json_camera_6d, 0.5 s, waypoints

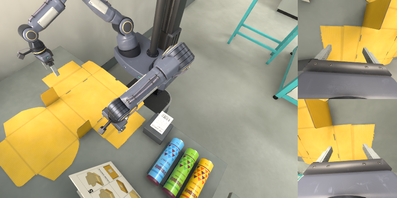R -545 -162 992, 9 66 74, -77 -43 47, 98. L -181 118 865, -30 35 89, -71 -70 4, 100. Base. Camera 927, 11 -52 -84
{"right": {"position": [-0.545, -0.162, 0.992], "rotation": [-0.635, 0.614, -0.469, -0.767, -0.431, 0.474], "gripper": 0.098}, "left": {"position": [-0.181, 0.118, 0.865], "rotation": [-0.636, 0.616, -0.464, -0.709, -0.704, 0.037], "gripper": 0.100}, "base": [0.000, 0.000, 0.000]}

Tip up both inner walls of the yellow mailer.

{"right": {"position": [-0.550, -0.198, 1.076], "rotation": [-0.636, 0.616, -0.464, -0.768, -0.560, 0.310], "gripper": 0.101}, "left": {"position": [-0.114, 0.137, 0.925], "rotation": [-0.643, 0.613, -0.460, -0.752, -0.619, 0.226], "gripper": 0.100}, "base": [0.000, 0.000, 0.000]}
